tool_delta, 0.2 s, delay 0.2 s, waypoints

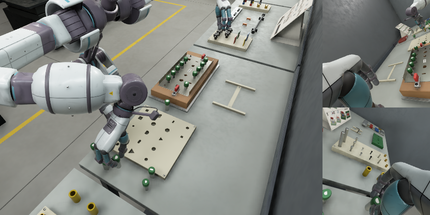R -155 626 380, 0 100 0, -72 0 -69, 14, tips 22 40 153, 34 74 155, 9 74 154. L 356 539 1198, 7 91 -40, -15 41 90, 50, tips 21 -23 154, 30 -93 154, 6 -93 154. Base. Camera 1567, 0 71 70, 100 0 0

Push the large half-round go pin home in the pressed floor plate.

R453358442499500434486t502515496i498492497m499493497 L500500500500501500499t500500500 B500500500
